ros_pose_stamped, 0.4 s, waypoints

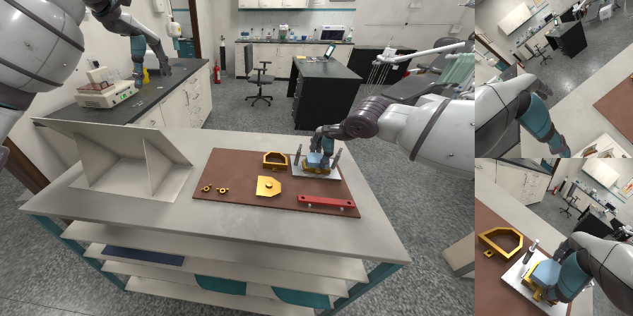R 837 -117 74, -1 2 -100, 96 29 0, 60, tips 21 17 153, 29 99 154, 5 96 154. L 736 459 348, 0 0 -100, -100 0 0, 119, tips 21 14 152, 30 -130 154, 6 -130 154. Camera 223 25 508, 75 22 -63, 29 -96 0
right_pose: {position: {x: 0.8366, y: -0.1174, z: 0.0736}, orientation: {x: -0.596, y: -0.803, z: -0.005, w: 0.007}}
right_gripper: {position: 0.0604}
right_thumb: {thumb_x: 0.0212, thumb_y: 0.0169, thumb_z: 0.1531}
right_index: {index_x: 0.0291, index_y: 0.0991, index_z: 0.1544}
right_middle: {middle_x: 0.0050, middle_y: 0.0963, middle_z: 0.1544}
left_pose: {position: {x: 0.7361, y: 0.4595, z: 0.3482}, orientation: {x: -0.707, y: 0.707, z: 0.000, w: 0.000}}
left_gripper: {position: 0.1190}
left_thumb: {thumb_x: 0.0214, thumb_y: 0.0135, thumb_z: 0.1519}
left_index: {index_x: 0.0299, index_y: -0.1296, index_z: 0.1536}
left_middle: {middle_x: 0.0058, middle_y: -0.1301, middle_z: 0.1545}

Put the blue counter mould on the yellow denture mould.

right_pose: {position: {x: 0.8366, y: -0.1173, z: 0.0736}, orientation: {x: -0.596, y: -0.803, z: -0.004, w: 0.008}}
right_gripper: {position: 0.0646}
right_thumb: {thumb_x: 0.0219, thumb_y: 0.0143, thumb_z: 0.1531}
right_index: {index_x: 0.0292, index_y: 0.1013, index_z: 0.1543}
right_middle: {middle_x: 0.0046, middle_y: 0.0987, middle_z: 0.1546}
left_pose: {position: {x: 0.7363, y: 0.4596, z: 0.3480}, orientation: {x: -0.707, y: 0.707, z: 0.000, w: 0.000}}
